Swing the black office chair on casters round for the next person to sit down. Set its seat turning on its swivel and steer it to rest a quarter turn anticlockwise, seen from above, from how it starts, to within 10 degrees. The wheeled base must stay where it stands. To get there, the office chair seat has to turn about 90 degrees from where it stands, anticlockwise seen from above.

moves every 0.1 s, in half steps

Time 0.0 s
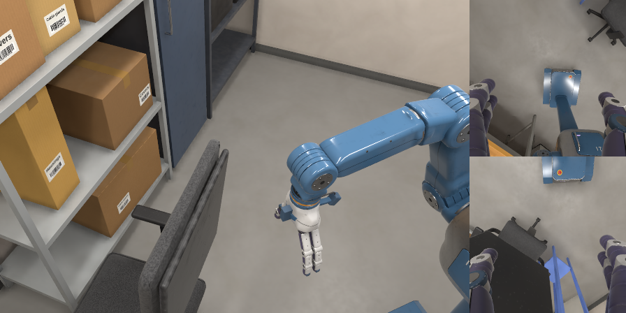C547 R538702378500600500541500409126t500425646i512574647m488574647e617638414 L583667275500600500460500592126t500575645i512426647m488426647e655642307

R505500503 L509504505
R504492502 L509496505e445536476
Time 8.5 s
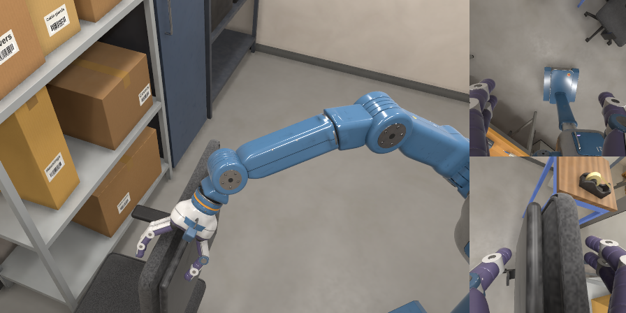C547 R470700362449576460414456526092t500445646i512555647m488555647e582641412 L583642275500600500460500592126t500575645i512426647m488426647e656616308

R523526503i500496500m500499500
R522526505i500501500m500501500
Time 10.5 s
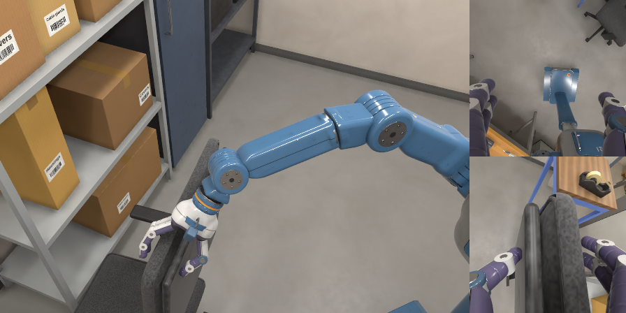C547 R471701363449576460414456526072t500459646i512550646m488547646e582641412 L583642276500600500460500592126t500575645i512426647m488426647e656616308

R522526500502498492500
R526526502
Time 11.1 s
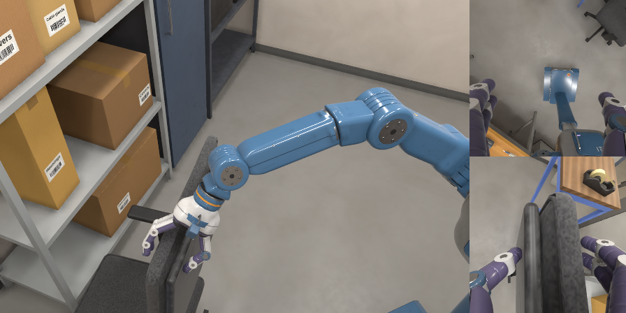C547 R472701365452578461412457523072t500459646i512550646m488546646e582640414 L583642276500600500460500592126t500575645i512426647m488426647e656616308

R536520521507492490500
R536518526509490491500
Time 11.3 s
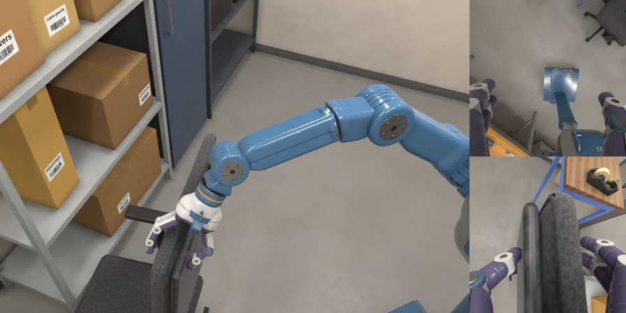C547 R473700367453579461412458520072t500459646i512549646m488546646e583639415 L583642276500600500460500592126t500575645i512426647m488426647e656616308

R537516529509490491500
R538514531510490489500t500509499i500486500m500489500
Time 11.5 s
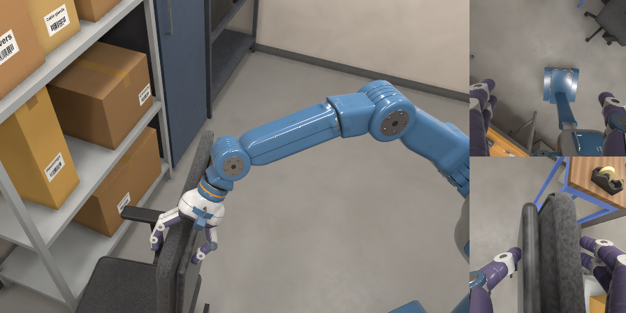C547 R476700370457581461410459515071t500458646i512548646m488545646e583638417 L583642275500600500460500592126t500575645i512426647m488426647e656616308

R539514534510490489500
R537512537512488490500t500510499
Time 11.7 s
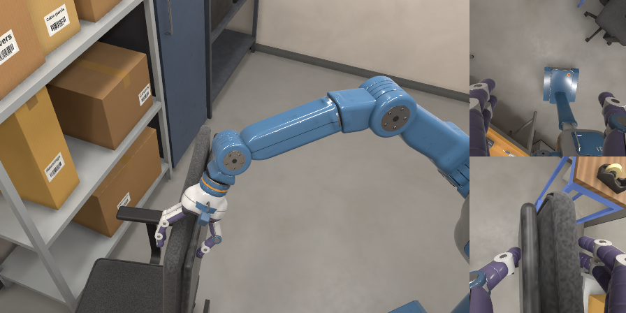C547 R478700373460583462409460510070t500458646i512546646m488544646e584636419 L583642275500600500460500592126t500575645i512426647m488426647e656616308

R537510542512488490500
R534508543512488490500
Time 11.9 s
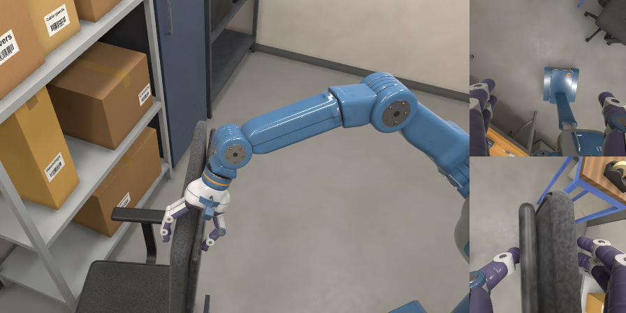C547 R480700377463586464408462504069t500457646i512545647m488542647e585635421 L583642275500600500460500592126t500575645i512426647m488426647e656616308

R533508545514488491500t500512498i500490499
R531508544513488493500
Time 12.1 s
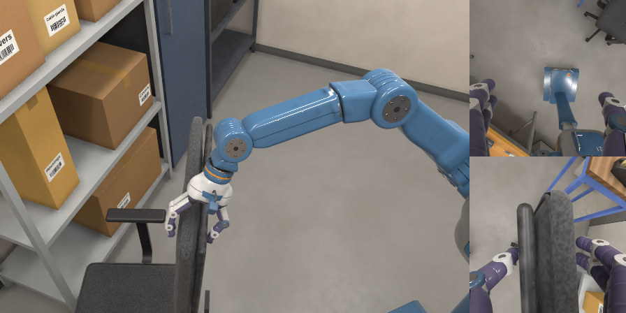C547 R482700381465588466407463498069t500456646i512543646m488541647e585635423 L583642275500600500460500592126t500575645i512426647m488426647e656616308

R530506545513488493500
R528504546513488493500i500493500m500494499
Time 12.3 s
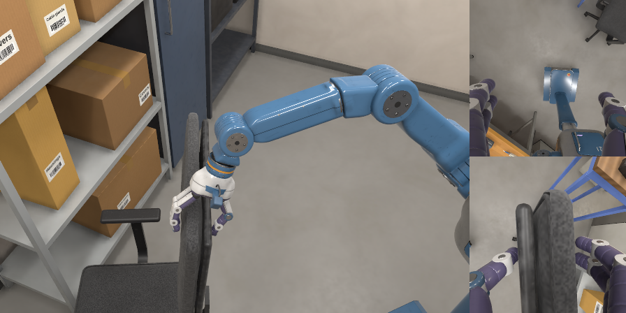C547 R484700385468589468407464492069t500456646i512542646m488541647e586634426 L583642275500600500460500592126t500575645i512426647m488426647e656616307

R526504545513488493500
R526504545513488493500
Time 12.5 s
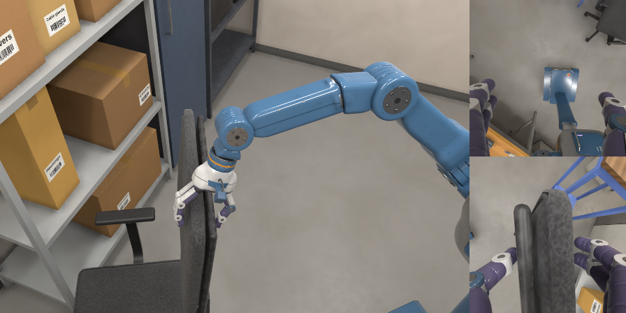C547 R486700389470591470407465486068t500455646i512542646m488540646e586633428 L583642275500600500460500592126t500575645i512426647m488426647e656616307

R526506545513488493500t500513499
R522506548514488496500
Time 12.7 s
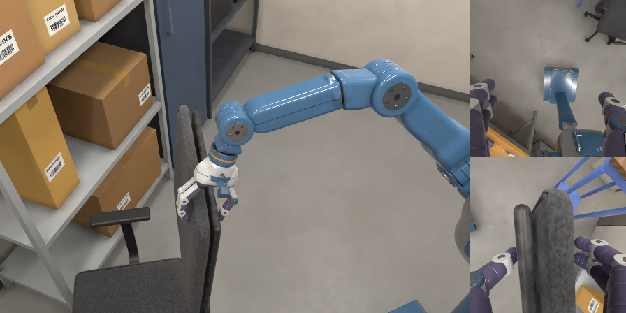C547 R487700394473592473408467480068t500456646i512542646m488540646e586633430 L583642275500600500460500592126t500575645i512426647m488426647e656616307

R519506546514490496500
R518506543513490498500
